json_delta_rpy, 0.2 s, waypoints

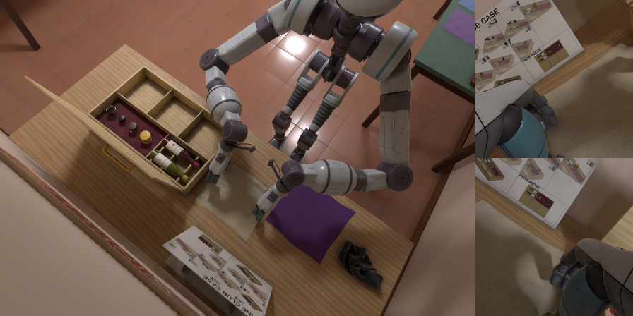R 740 -113 857, 1 0 -100, 100 -1 1, 49, tips 22 23 153, 30 93 154, 6 93 154. L 743 135 855, 1 0 -100, -100 1 -1, 50, tips 21 -23 153, 30 -93 154, 6 -93 155. Base. Camera 1156 166 2197, -36 -18 -91, -59 80 8

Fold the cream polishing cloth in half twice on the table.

{"right": {"position": {"x": 0.9, "y": 0.0, "z": -1.8}, "grip": 0.42, "thumb": {"thumb_x": 0.2, "thumb_y": -0.2, "thumb_z": 0.0}, "index": {"index_x": 0.0, "index_y": 0.1, "index_z": 0.0}, "middle": {"middle_x": 0.0, "middle_y": 0.1, "middle_z": 0.0}}, "left": {"position": {"x": 0.9, "y": 0.0, "z": -1.8}, "thumb": {"thumb_x": 0.2, "thumb_y": 0.3, "thumb_z": 0.0}, "index": {"index_x": 0.0, "index_y": -0.1, "index_z": 0.0}}, "base": {"forward": -0.1, "left": -0.2, "turn_left": 0.0}}
